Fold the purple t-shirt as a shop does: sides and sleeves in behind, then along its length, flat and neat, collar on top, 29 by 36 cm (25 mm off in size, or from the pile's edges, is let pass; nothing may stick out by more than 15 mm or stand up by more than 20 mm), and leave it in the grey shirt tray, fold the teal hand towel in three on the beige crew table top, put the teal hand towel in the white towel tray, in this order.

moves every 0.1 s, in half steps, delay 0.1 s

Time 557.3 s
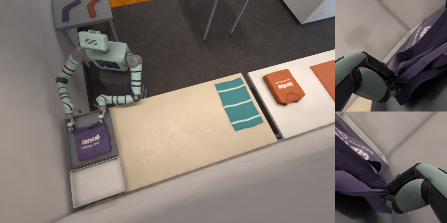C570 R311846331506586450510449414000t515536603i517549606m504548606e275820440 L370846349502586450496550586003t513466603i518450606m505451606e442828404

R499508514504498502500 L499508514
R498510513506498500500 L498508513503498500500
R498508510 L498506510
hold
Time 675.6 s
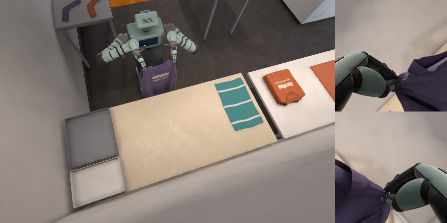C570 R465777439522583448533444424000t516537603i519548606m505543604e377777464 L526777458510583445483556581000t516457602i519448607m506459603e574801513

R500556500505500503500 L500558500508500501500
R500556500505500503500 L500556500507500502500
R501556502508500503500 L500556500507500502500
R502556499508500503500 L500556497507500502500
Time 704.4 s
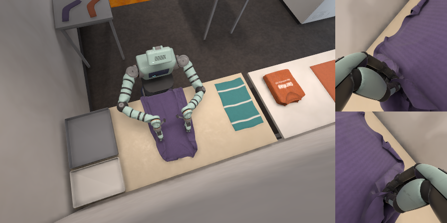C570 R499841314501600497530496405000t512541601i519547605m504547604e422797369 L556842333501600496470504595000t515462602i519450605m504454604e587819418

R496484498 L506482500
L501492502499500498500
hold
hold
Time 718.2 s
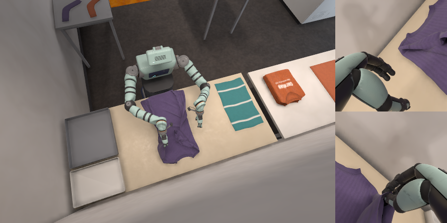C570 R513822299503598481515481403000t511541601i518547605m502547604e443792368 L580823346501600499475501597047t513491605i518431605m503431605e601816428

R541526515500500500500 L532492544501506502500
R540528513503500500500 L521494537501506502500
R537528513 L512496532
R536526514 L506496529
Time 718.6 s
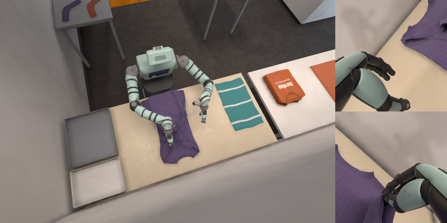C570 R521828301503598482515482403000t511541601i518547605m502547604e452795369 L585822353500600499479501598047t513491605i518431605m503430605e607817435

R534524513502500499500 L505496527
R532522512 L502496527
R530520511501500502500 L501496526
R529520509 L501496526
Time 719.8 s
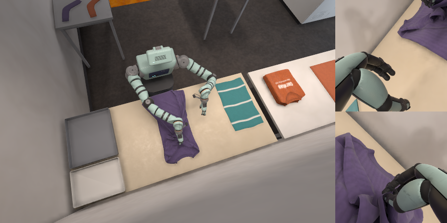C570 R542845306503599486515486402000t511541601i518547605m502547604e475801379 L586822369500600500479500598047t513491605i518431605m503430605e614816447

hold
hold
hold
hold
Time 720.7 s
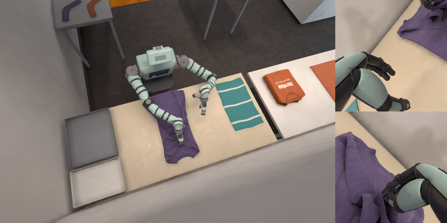C570 R541845306503599486515486402000t511541601i518547605m502547604e474801378 L586822369500600500479500598047t513491605i518431605m503430605e614815447

hold
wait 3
R497502508503504500500
R496508511507506502500
R496508511507508502500
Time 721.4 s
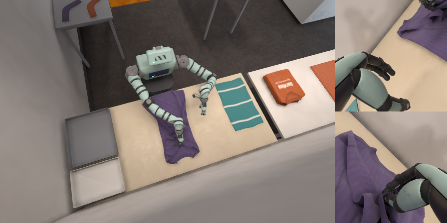C570 R541846307502599488513488402000t511541601i518547605m502547604e476801379 L586822369500600500479500598047t513491605i518431605m503430605e614815447

R496508511506508500500
R495508510506508500500
R495506510506508500500
R496502511506506500500
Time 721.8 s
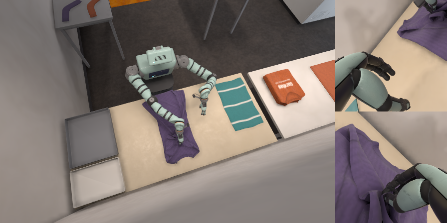C570 R542849308501600493507493400000t511541601i518547605m502547604e483801384 L586822369500600500479500598047t513491605i518431605m503430605e614815447

R493500511503504500500e539494533
R491498511502504499500t505517492i498484493m502492497e515502511
R492496509t503501500i499495498m502498499e491504492
R492498509500502500500t502486503i499505500m501505500e488506489
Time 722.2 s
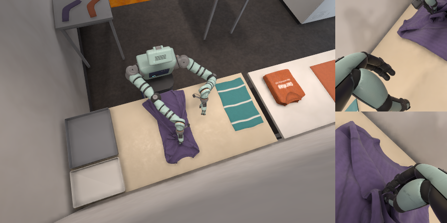C570 R542849309501600495504495400000t511540602i519547605m503548605e487800388 L586822369500600500479500598047t513491605i518431605m503430605e614815447

R492498509501502502500t501488503i498502500m500502500e492504494
R493496511t502482502i498508500m500507500e503502503
Rt500492501i500504500m500503500e511500509
R493496511502502499500t500492500i500507500m500507500
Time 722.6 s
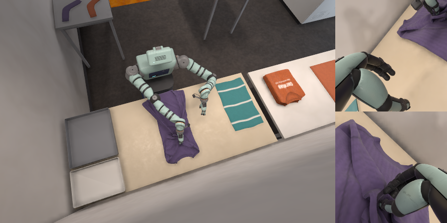C570 R542849310500600496504496400016t513524604i517554605m503553605e487800388 L586822368500600500479500598047t513491605i518431605m503430605e614815447

R492498509t500498500i500503500m500503500e496504495
R492498509500502500500t500493500i500507500m500507500e496504495
Rt500497500i500503500m500503500
R492496509502502499500t500492500i500507500m500507500e496502495
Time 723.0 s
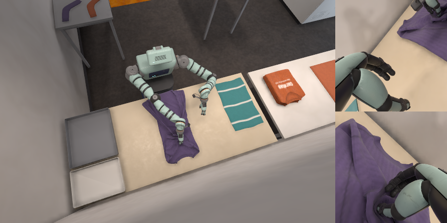C570 R542850310500600497502497400027t513520604i517560605m503559605e487800388 L586822368500600500479500598047t513491605i518431605m503430605e614815447

R491496511t500497500i500502500m500503500e491504489
R492496509500502500500t500492500i500507500m500507500e505502503
R492496509501502502500t500497500i500502500m500502500e523500520
Rt500492500i500507500m500507500e515500511
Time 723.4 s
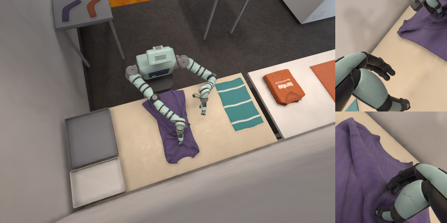C570 R542850311500600498500498400039t512514604i518565605m503565605e488800389 L586822369500600500479500598047t513491605i518431605m503430605e614815447

R495494510t500489500i500511500m500511500
R495484507502498499500t500488500e489496491
R494470508502496499500t500492500e469492474 L496496501i500499500
R491456508500496500500t500497500 L496496498
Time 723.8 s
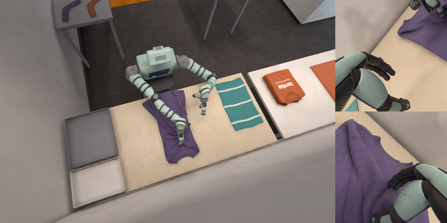C570 R542847311500600499502499400060t512503604i518576605m503576605e485799386 L586822369500600500479500598048t513491605i518431605m503430605e614815447

R491446508499494498500 L493498495500502500500t500501500
R492448509500494500500 L489500491500504500500
R492454509502492499500t500501500 L484500485i500499500m500499500
R488466510502488499500 L480500480500502500500e481514472
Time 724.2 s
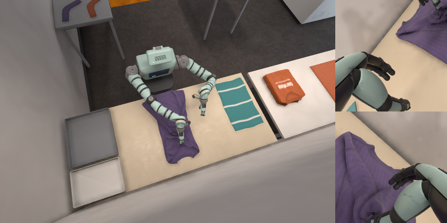C570 R541835312501600498508498400061t512502604i518576605m503576605e478794380 L583823365500600500481500598049t513491605i518430605m503430605e612816444

R481476511500486500500t500501500i500499500m500499500 L476502475499504498500t500501500
R472480511500484500500 L474504470
R465480511502484499500t500502500 L471502467500502500500
R454482513502484499500i500499500m500499500e433496473 L469502466500504500500
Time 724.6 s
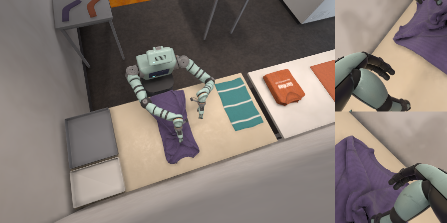C570 R535832314501600498520498402059t512504604i518575605m503575605e465794373 L578824358500600500483500599050t513492605i518429605m503429605e608818437

R444484514500484500500i500499500 L466504463t500501500i500499500m500499500
R436486515503484500500i500498500m500498500 L466506460499502498500
R431486514503484500500t500502500 L465506456
R424488515503482500500t500505500i500496500 L464506455498502501500
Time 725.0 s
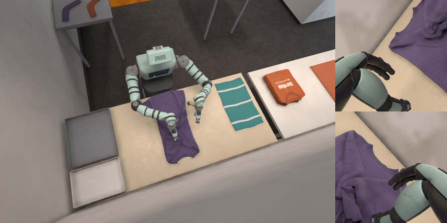C570 R523829317501600498531498405056t512505604i518574605m503574605e446794368 L572826349500600500485500599051t513493605i518429605m503429605e601818429

R419492516503482500500t500501500i500499500 L464506457498504501500
R415492517503484500500t500501500i500499500m500499500 L464504457497504500500
R415494517501486502500 L465504459
R447496511501490502500 L478502477499502498500
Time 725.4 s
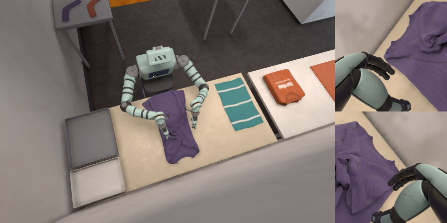C570 R504828320501600498543498410053t513507604i517572605m503573605e425795368 L563828338500600500487500599051t513493605i518429605m503429605e592818421

R483496504 L493498495
hold
hold
hold
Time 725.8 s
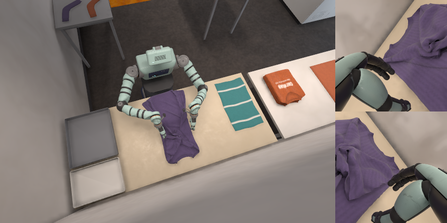C570 R503828320500600499544499410052t513507604i517572605m503573605e423795368 L563828338500600500488500599051t513493605i518429605m503429605e592818420

hold
R500498500
R503498500
hold
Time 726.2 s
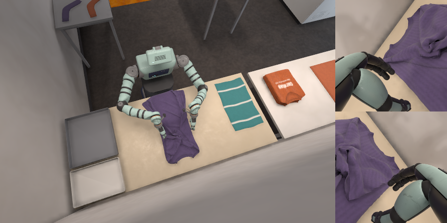C570 R503828320501600499544499410052t513507604i517572605m503573605e423795368 L563828338500600500488500599051t513493605i518429605m503429605e592818420

hold
hold
R500508500502504499500m500499500
R503520497502506499500t500501500i500499500m500498500
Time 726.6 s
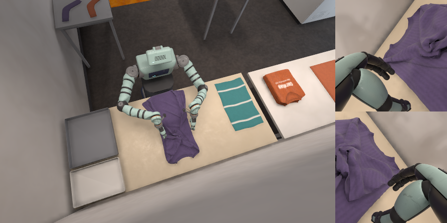C570 R503829320501600499543499410052t513507604i517572605m503573605e424795368 L563828338500600500488500599051t513493605i518429605m503429605e592818420

R504522499501508502500
R504520499501508502500i500498500m500498500
R504522499503506500500t500501500
R504522499503506500500t500502500
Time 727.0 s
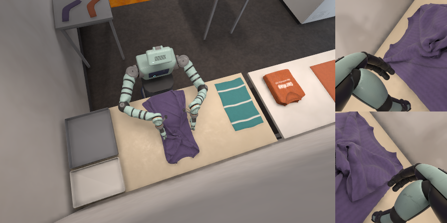C570 R505836319500600502537501407049t513508604i517570605m503570605e426798368 L563828338500600500488500599051t513493605i518429605m503429605e592818420

R504522499501508502500
R504522499501508502500t500501500i500499500
R504522499503508500500t500505500i500496500m500499500
R504520499503506500500t500501500i500499500
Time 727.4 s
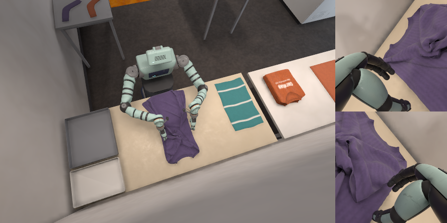C570 R506841318500600504532504405045t513511604i517568605m503570605e429800368 L563828338500600500488500599051t513493605i518429605m503429605e592818420

R501510502
hold
hold
hold
hold
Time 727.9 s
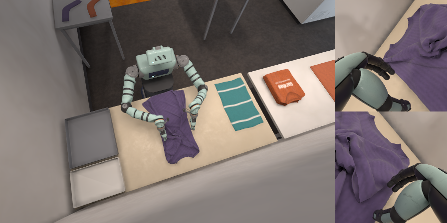C570 R506842318499600504531504405046t513510604i517569605m503569605e429801368 L563828338500600500488500599051t513493605i518429605m503429605e592818420

R505510503500502500500
R512522505
R515524505
R514522507
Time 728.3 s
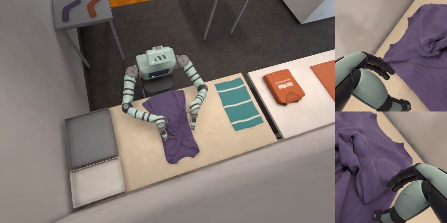C570 R509847318499600504530504405046t513510604i517569605m503569605e432803368 L563828338500600500488500599051t513493605i518429605m503429605e592818420

R511518507
R510516505
R507512505
R504506505
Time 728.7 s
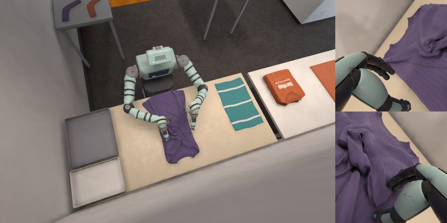C570 R511851319499600504530504405046t513510604i517569605m503569605e434806368 L563828338500600500488500599051t513493605i518429605m503429605e592818420

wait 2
Rt500502500i500497500m500498500
R498498501t500504500m500499500
Rt501515498i500490499m500495499
Rt500502500i500499500m500499500
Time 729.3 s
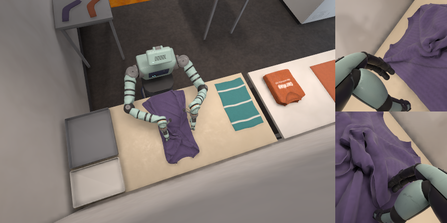C570 R511852319499600504530504405041t513513604i517566605m503568605e434806368 L563828338500600500488500599051t513493605i518429605m503429605e592818420

Rt501510499i500493500m500495500
Rt501517496i500488498m500492499
Rt502526491i500481495m500489498
R501498502t502525490i500482494m500488497
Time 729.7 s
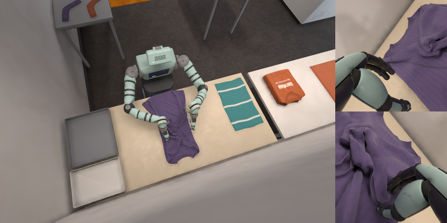C570 R511852319499600504530504405009t514533600i517551603m503559604e434806368 L563828338500600500488500599051t513493605i518429605m503429605e592818420

Rt501513495i500489497
Rt501505499i499494499m500495500
Rt501506499i499492498m500497501
Rt501505499
